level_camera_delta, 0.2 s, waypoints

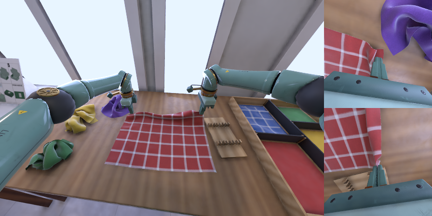R 216 417 432, 0 100 0, 0 0 100, 2. L -184 458 478, 0 100 0, 1 0 100, 0. Base. Head 0 42. Camera 498, 0 67 74, 100 0 0

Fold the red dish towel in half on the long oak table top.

R500500500500500500502 L500500500 B500500500 E501500
